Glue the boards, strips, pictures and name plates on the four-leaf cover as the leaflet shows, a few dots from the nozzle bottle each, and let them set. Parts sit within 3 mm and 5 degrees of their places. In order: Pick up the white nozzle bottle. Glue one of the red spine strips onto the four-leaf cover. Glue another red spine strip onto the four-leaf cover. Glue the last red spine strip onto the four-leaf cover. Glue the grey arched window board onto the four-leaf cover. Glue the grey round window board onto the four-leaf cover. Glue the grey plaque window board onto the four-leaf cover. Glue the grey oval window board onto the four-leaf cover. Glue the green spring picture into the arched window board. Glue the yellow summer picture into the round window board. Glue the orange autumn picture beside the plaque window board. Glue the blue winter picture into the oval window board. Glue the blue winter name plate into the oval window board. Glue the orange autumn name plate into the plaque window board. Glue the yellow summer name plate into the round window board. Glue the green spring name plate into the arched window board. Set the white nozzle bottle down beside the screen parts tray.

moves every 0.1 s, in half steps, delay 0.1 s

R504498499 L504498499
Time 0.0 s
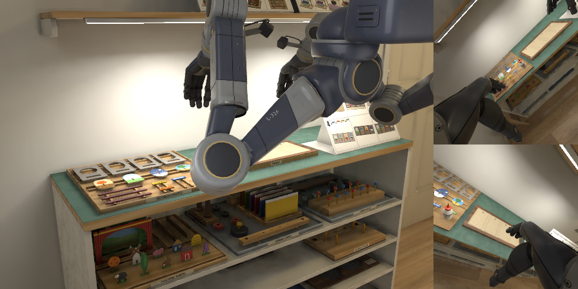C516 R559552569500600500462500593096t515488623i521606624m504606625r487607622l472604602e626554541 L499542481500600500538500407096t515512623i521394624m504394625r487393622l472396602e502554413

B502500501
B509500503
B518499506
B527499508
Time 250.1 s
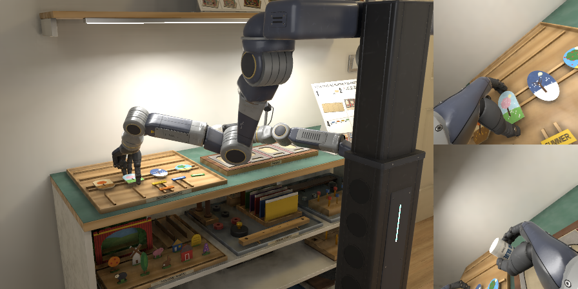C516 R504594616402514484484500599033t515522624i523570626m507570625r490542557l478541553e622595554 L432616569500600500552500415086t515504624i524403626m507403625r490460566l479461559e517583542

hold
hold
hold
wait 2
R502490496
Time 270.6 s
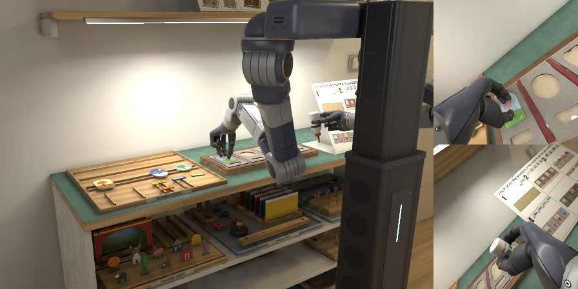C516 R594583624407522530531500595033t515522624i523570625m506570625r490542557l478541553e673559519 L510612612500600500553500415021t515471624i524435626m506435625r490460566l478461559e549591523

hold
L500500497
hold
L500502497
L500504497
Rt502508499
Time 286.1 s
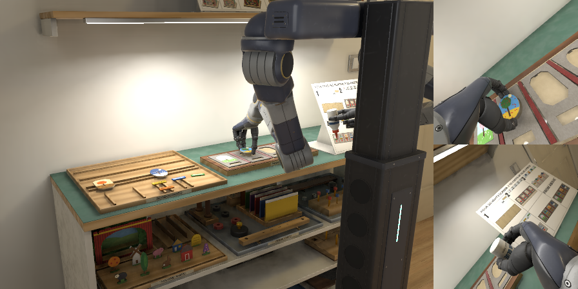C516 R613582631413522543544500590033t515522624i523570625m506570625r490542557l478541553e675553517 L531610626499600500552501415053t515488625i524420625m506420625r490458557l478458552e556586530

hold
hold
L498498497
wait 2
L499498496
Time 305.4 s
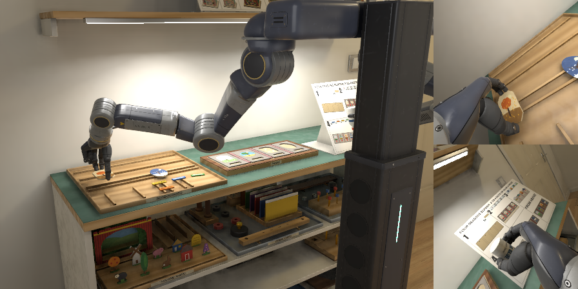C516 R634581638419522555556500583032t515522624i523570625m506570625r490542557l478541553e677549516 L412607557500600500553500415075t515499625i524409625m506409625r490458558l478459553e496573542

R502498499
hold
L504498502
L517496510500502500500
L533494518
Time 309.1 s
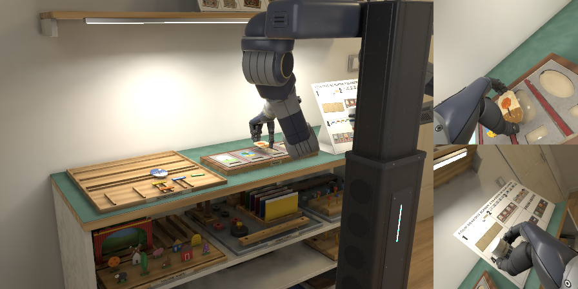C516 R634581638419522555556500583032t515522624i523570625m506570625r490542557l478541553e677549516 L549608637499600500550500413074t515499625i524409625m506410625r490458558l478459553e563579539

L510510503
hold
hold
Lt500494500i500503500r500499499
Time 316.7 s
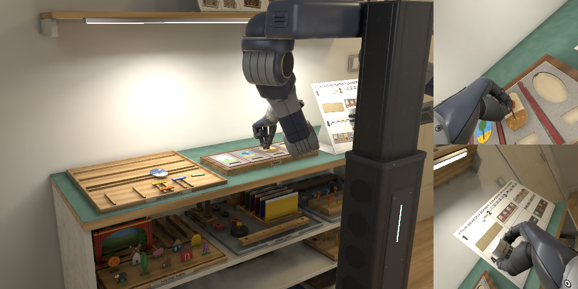C516 R634581638419522555556500583032t515522624i523569625m506570625r490542557l478541553e677549516 L551611640500600500549500413000t515458624i523450625m507450625r490458557l478459552e562578540

hold
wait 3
L498498497
hold
L498498497
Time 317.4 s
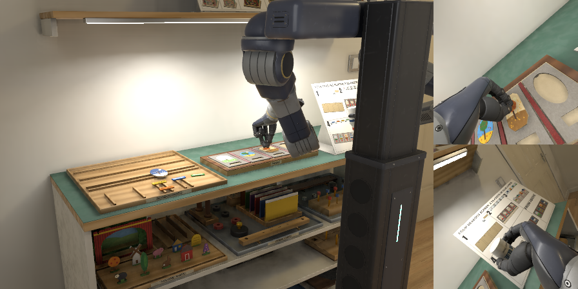C516 R634581638419522555556500583032t515522624i523569625m506570625r490542557l478541553e677549516 L551610640500600500549500413000t515458624i523450625m507450625r490458557l478459552e562578540

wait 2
L502498499m499502499
L507498500t500505500i501492501m500492501r500500502l501500502
L511496502t500525502i502474503m502472503l501502503
L512496503t500534501i501461500m501461501r500500505l500501504
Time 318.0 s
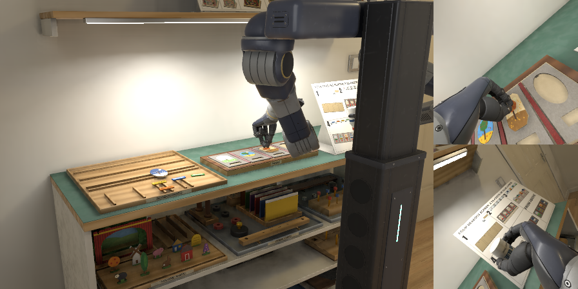C516 R634581638419522555556500583032t515522624i523569625m506570625r490542557l478541553e677549516 L552610640500600500549500413000t515460624i524447626m506447625r490458558l478459553e563578541

L514498505t500535500i500472500m500470499r500501503l500501503
L515498506i498482498m499481498r500501503
L516496505i499492499r500500502l500500502
L516498505m499496499r500500502
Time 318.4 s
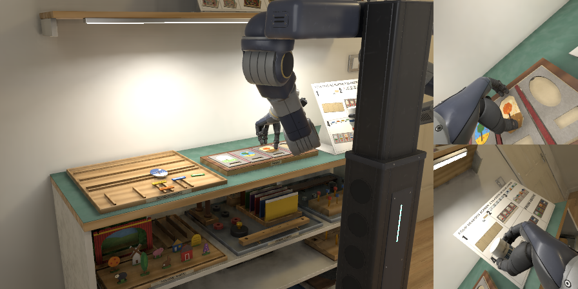C516 R634581638419522555556500583032t515522624i523569625m506570625r490542557l478541553e677549516 L555610642500600500549500413071t515497625i524412626m507410626r490459563l478460557e564576542

L516498505i500497499r500500502l500500502
L514500505r500500502
L512502503r500500502
L508506501r500501501l501501501
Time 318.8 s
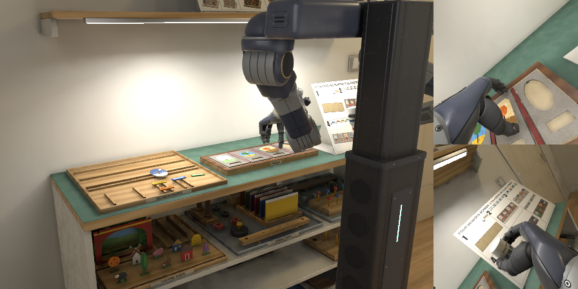C516 R634581638419522555556500583032t515522624i523569625m506570625r490542557l478541553e677549516 L558610643499600500549500413076t515499624i524408625m506408625r490459565l478460559e565575543

L503506500r500501501
L499506498
hold
hold
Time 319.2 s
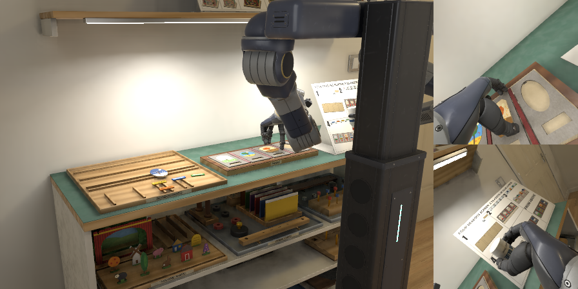C516 R634581638419522555556500583032t515522624i523569625m506570625r490542557l478541553e677549516 L559611644499600500549500413076t515499624i524408625m506408625r490460566l479461560e565575543

L500500497
hold
hold
hold
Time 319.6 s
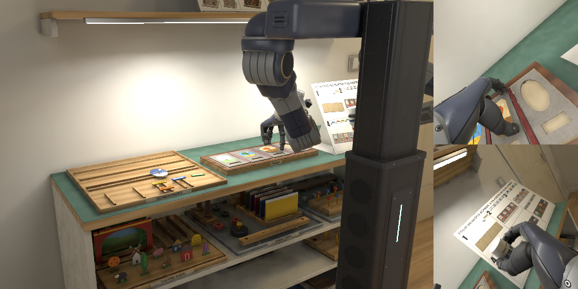C516 R634581638419522555556500583032t515522624i523569625m506570625r490542557l478541553e677549516 L559612644500600500549500413076t515499624i524408625m506408625r490460566l479461560e564575543

hold
L496498498
hold
L496500498
L496500498
L496498498
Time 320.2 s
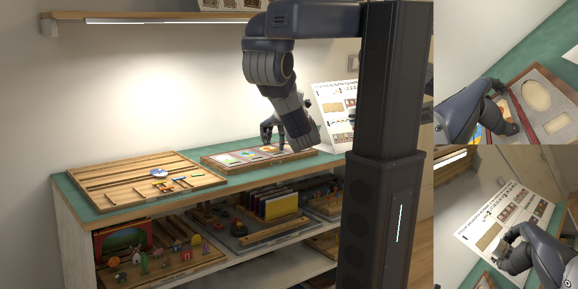C516 R634581638419522555556500583032t515522624i523569625m506570625r490542557l478541553e677549516 L559612644500600500549500413076t515499624i524408625m506408625r490460566l479461560e564575543

L497498500
L497498500
L496498498
L496498498
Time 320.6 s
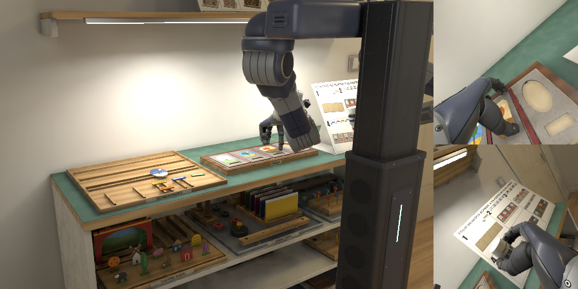C516 R634581638419522555556500583032t515522624i523569625m506570625r490542557l478541553e677549516 L558612644500600500549500413076t515499624i524408625m506408625r490460566l479461560e564575544

hold
L499498498
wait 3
L502498493
L506498491
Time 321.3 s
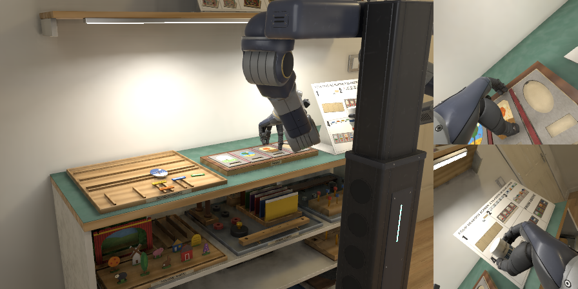C516 R634581638419522555556500583032t515522624i523569625m506570625r490542557l478541553e677549516 L558611644500600500549500413076t515499624i524408625m506408625r490460566l479461560e564575544

L505498486
L502498483
L496500481
L491500482
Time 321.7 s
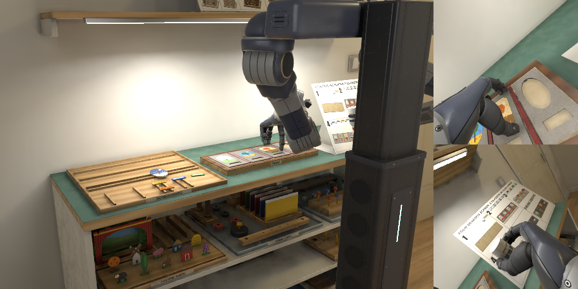C516 R634581638419522555556500583032t515522624i523569625m506570625r490542557l478541553e677549516 L558611642500600500549500413076t515499624i524408625m506408625r490460566l479461560e564577541

L487498482
L485500484
L486500488
L486498491
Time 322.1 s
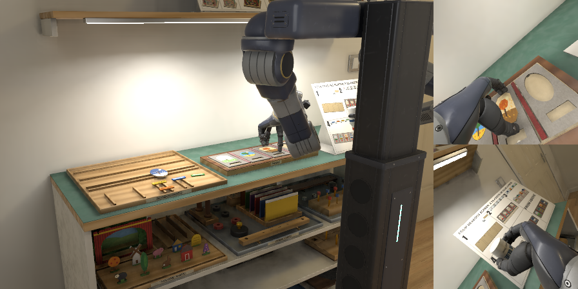C516 R634581638419522555556500583032t515522624i523569625m506570625r490542557l478541553e677549516 L556612639500600500549500413076t515499624i524408625m506408625r490460566l479461560e563579539

L488500494
L490500497
hold
hold
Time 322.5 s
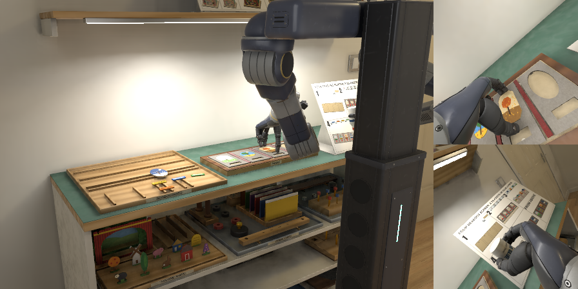C516 R634581638419522555556500583032t515522624i523569625m506570625r490542557l478541553e677549516 L554612638500600500549500413076t515499624i524408625m506408625r490460566l479461560e562580538

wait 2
L499498498
L497498500
hold
L498498501
hold
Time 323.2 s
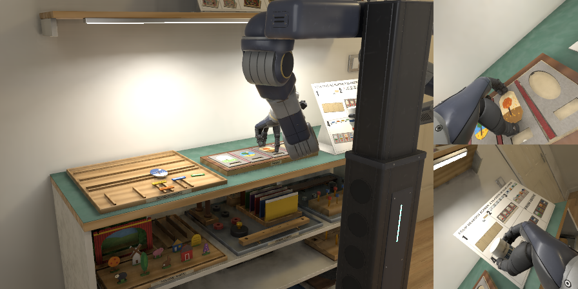C516 R634581638419522555556500583032t515522624i523569625m506570625r490542557l478541553e677549516 L553612638500600500549500413076t515499624i524408625m506408625r490460566l479461560e562579539

L497498500
L497500500
hold
hold
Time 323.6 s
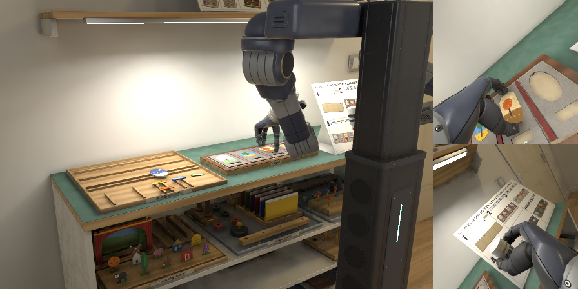C516 R634581638419522555556500583032t515522624i523569625m506570625r490542557l478541553e677549516 L553612639500600500549500413076t515499624i524408625m506408625r490460566l479461560e562579539

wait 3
L499498498
hold
L497498500
hold
L497498500
hold
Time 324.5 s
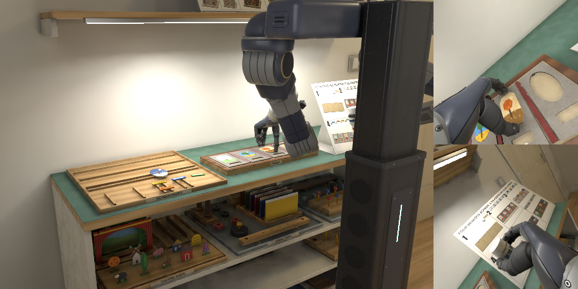C516 R634581638419522555556500583032t515522624i523569625m506570625r490542557l478541553e677549516 L553612639500600500549500413076t515499624i524408625m506408625r490460566l479461560e562579540

hold
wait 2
L499500498
hold
L497498500
